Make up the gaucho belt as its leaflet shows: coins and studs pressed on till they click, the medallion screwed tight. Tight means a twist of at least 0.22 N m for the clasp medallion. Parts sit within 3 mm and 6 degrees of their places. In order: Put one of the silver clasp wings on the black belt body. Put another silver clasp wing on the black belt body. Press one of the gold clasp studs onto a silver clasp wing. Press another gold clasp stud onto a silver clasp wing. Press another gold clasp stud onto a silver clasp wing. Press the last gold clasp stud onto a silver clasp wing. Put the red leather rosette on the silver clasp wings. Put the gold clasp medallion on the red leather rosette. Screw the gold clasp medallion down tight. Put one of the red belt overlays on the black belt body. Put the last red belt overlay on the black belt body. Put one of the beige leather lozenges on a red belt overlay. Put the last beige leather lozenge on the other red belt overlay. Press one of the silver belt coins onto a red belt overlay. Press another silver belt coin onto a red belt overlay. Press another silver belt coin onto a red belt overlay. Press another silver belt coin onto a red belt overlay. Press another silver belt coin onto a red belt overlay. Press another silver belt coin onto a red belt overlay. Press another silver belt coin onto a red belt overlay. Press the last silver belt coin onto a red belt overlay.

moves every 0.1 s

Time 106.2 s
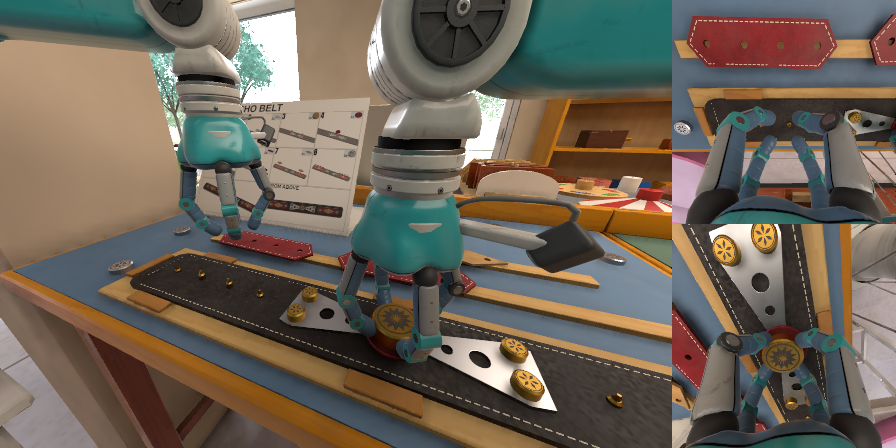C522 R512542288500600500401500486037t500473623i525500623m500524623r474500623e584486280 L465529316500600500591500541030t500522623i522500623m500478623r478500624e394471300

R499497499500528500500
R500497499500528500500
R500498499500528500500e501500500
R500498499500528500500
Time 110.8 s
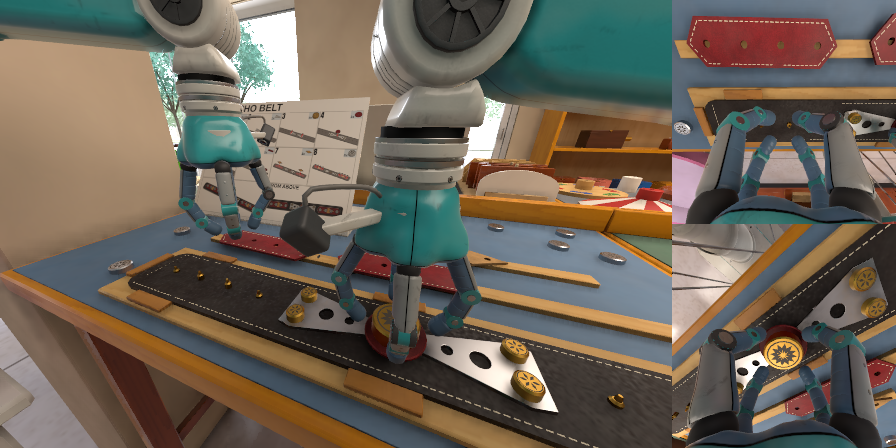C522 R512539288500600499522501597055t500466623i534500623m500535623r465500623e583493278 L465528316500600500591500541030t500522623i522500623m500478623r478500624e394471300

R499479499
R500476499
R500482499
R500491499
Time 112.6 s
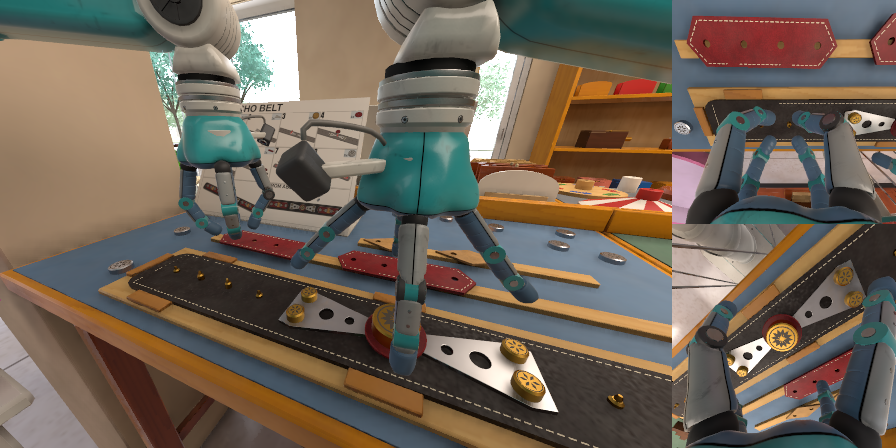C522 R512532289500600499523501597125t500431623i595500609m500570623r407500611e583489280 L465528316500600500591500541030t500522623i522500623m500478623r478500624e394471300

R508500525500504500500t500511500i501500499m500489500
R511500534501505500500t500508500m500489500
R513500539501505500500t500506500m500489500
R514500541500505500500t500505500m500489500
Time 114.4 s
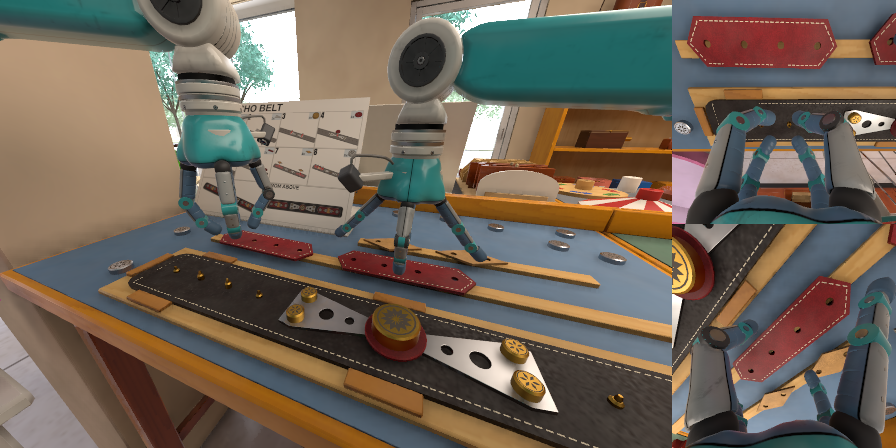C522 R522539318500600500535500594076t500455623i595500610m500545623r407500612e583490279 L465528316500600500591500541030t500522623i522500623m500478623r478500624e394471300

R499518499501499500500t500505500m500495500
R499511499t500505500m500495500
R500505499t500505500m500495500
R500502499t500505500m500495500
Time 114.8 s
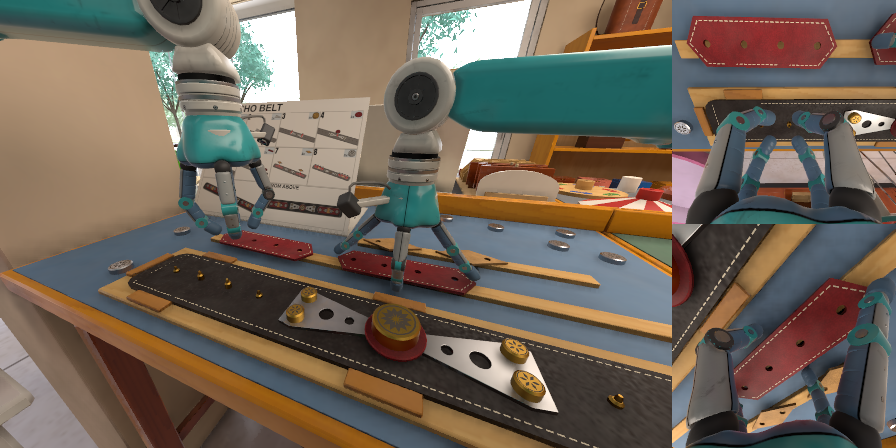C522 R521546318500600500534500594065t500461623i595500610m500540624r407500612e582493279 L465528316500600500591500541030t500522623i522500623m500478623r478500624e394470300

Rt500505500m500494500
Rt500505500m500494500
Rt500505500m500494500
Rt500505500m500494500
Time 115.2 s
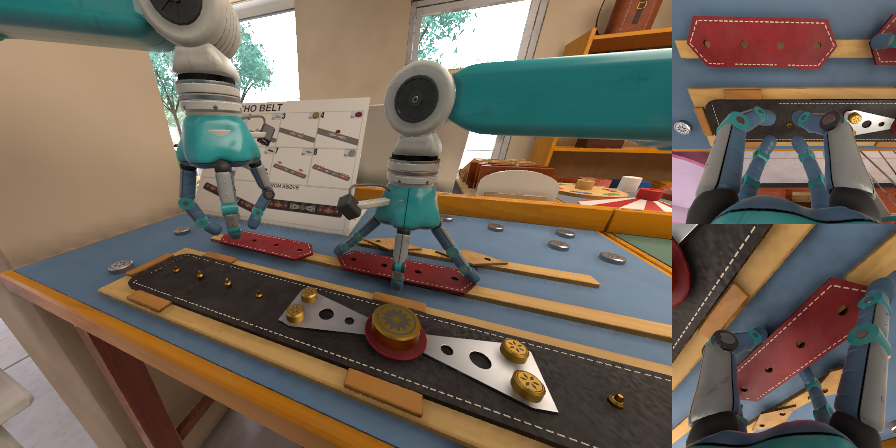C522 R521547318500600500534500594053t500467624i595500610m500534624r407500612e582494279 L465528316500600500591500541030t500522623i522500623m500478623r478500624e394471300

Rt500503499i501500499m500495498r497500497
Rt500502499i499500500r498500498
Ri499500501m500496498r499500499
Ri499500501r499500499
R500493499
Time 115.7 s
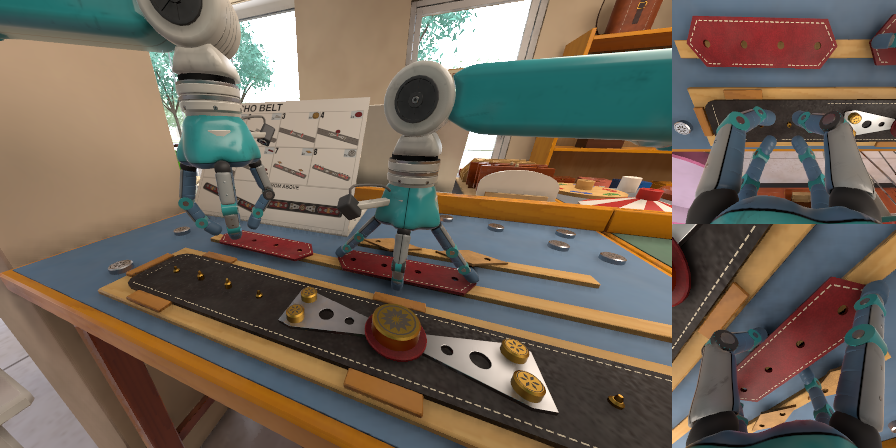C522 R521547318500600500534500594053t500467623i592500612m500533623r408500613e582493279 L465528316500600500591500541030t500522623i522500623m500478623r478500624e394470300

R500486499e501490502
R500478498
R501472496
R506476490
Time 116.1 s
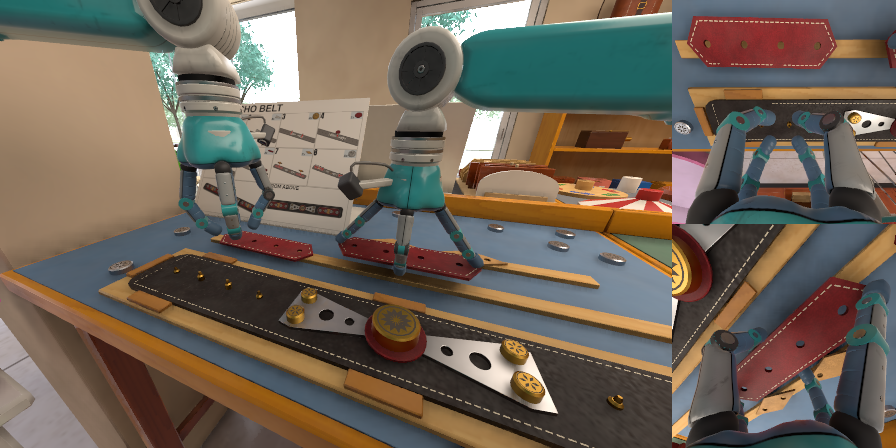C522 R522539317500600500534500594053t500467623i593500612m500533623r409500613e583489279 L465528316500600500591500541030t500522623i522500623m500478623r478500624e394471300

R513485482
R523494472
R531499464499501500500
R536500458
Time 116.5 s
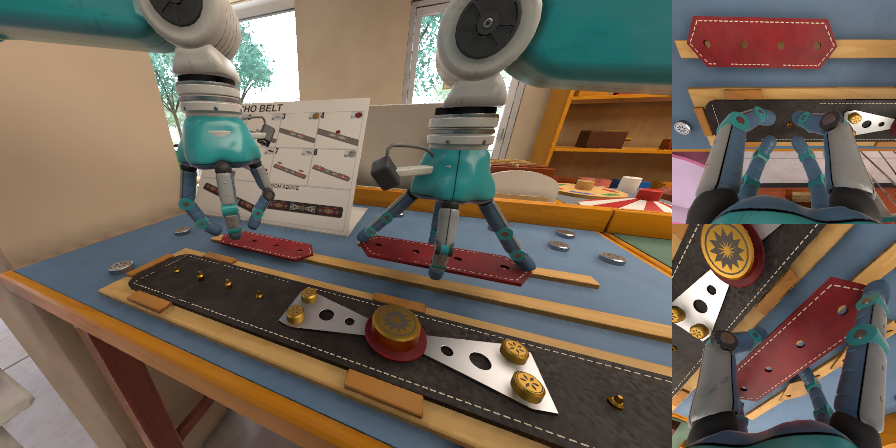C522 R531536307500600500535500594053t500467623i593500611m500533623r409500613e596489275 L465528316500600500591500541030t500522623i522500623m500478623r478500624e394471300

R537498456
R537498457
R537499459
R537498459e539494468
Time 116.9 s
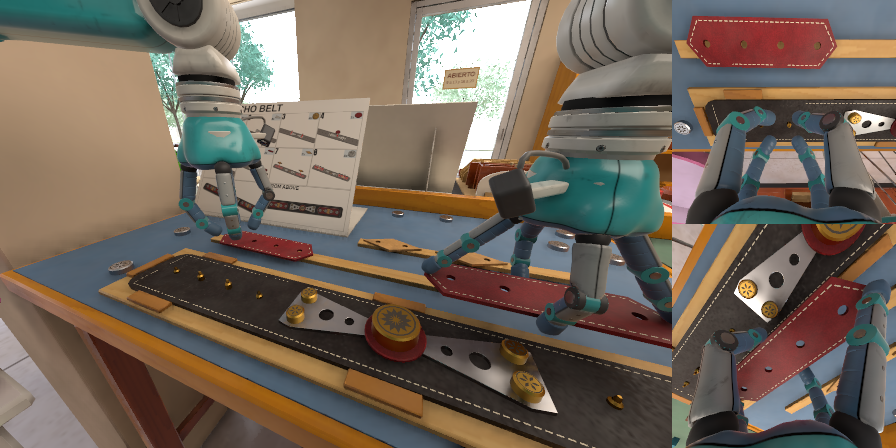C522 R547536289500600500535500594053t500467623i593500611m500533623r409500613e614490264 L465529316500600500591500541030t500522623i522500623m500478623r478500624e394471300

R538497458
R536498460
R533499463500501500500
R524504472
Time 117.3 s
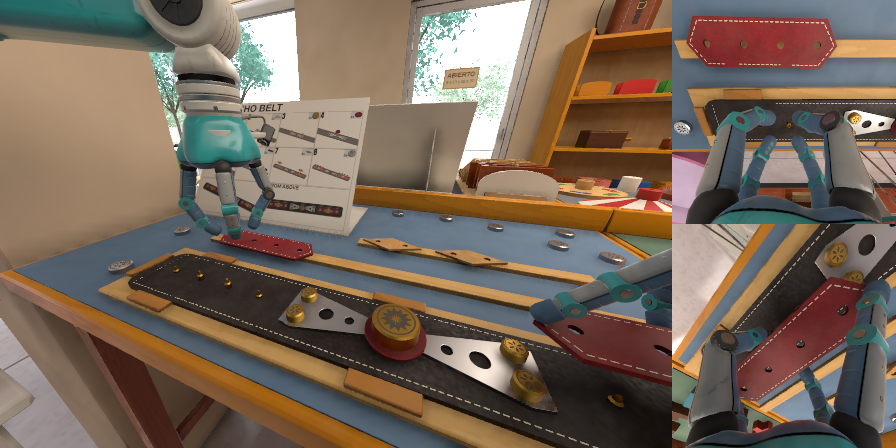C522 R562536272500600500536500593053t500467623i593500611m500533623r409500613e630487247 L465528316500600500591500541030t500522623i522500623m500478623r478500624e394471300

R514510483
R506511492
R502507497
R500503499
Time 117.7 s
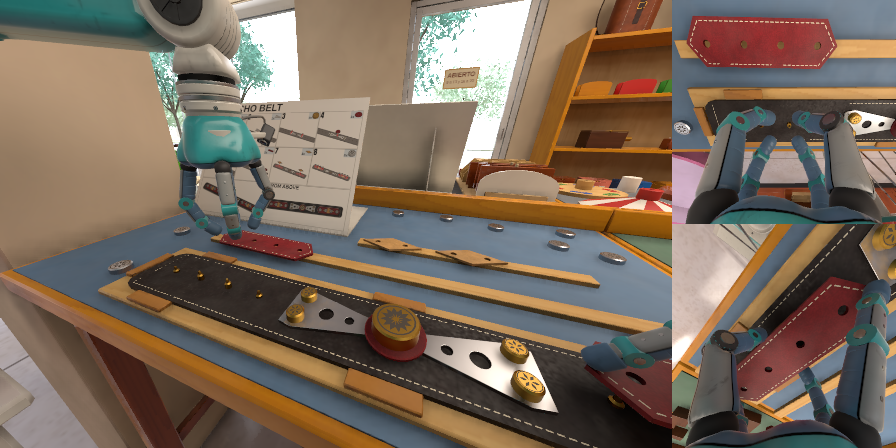C522 R566540268500600500536500593053t500467623i593500611m500533623r409500613e634488241 L465528316500600500591500541030t500522623i522500623m500478623r478500624e394471300

R500501499
R500500499
hold
R499499500
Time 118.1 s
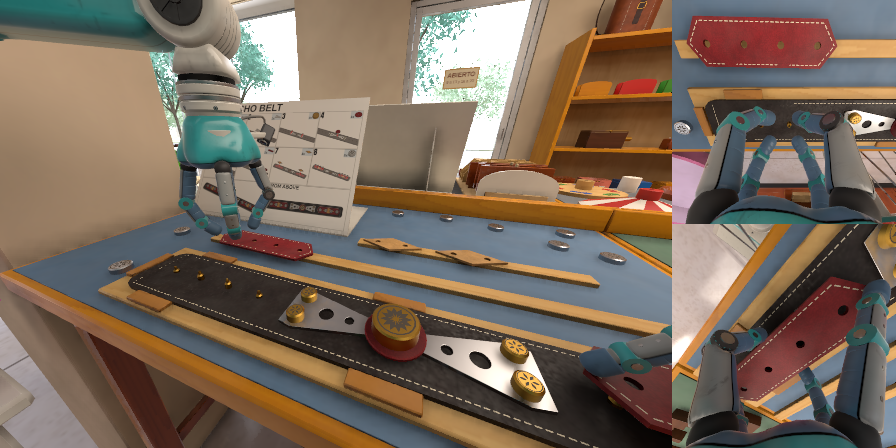C522 R567541268500600500536500593053t500467623i593500611m500533623r409500613e634488241 L465528316500600500591500541030t500522623i522500623m500478623r478500624e394471300

hold
hold
R500499499
R499500499500499500500
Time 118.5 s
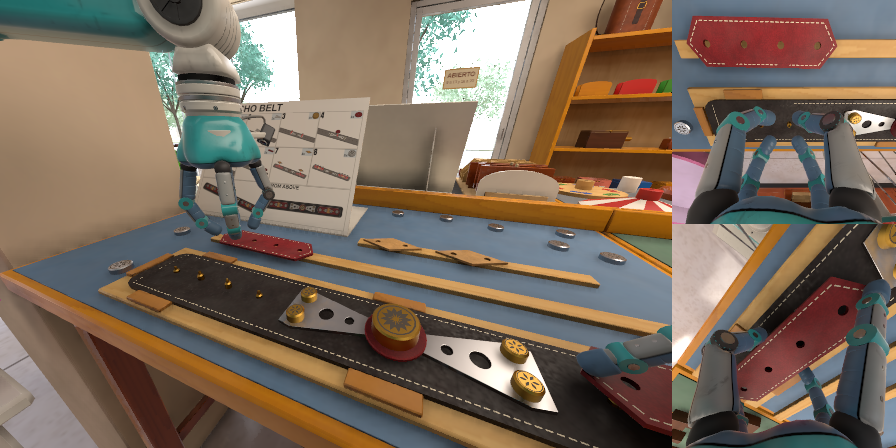C522 R566542268500600500536500593053t500467623i593500611m500533623r409500613e634488241 L465528316500600500591500541030t500522623i522500623m500478623r478500624e394471300

R499501499
R500502500
R500503500
R500503499
